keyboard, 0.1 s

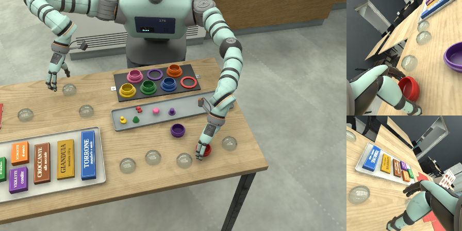R -398 891 924, 0 100 0, -44 0 -90, 71, tips 13 -3 105, 18 81 106, 4 81 105. L 146 1002 704, 0 100 0, 43 0 90, 71, tips 13 3 105, 18 -81 105, 3 -81 105. Base. Camera 1822, 3 76 65, 100 -3 0

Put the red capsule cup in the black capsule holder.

-
